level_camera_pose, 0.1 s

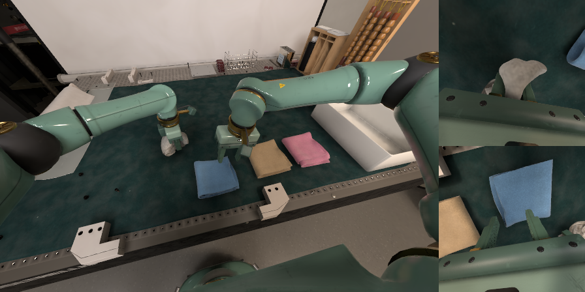R 32 386 277, -17 98 -4, -95 -18 -25, 50. L -167 449 386, 0 100 0, 37 0 -93, 18. Base. Camera 1289, 0 76 65, 100 0 0
R508596319483598496405482475050 L458612346500600500537500407018 B500500500

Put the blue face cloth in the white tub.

R506597319485599496404484475050 L458608346500600500537500407013
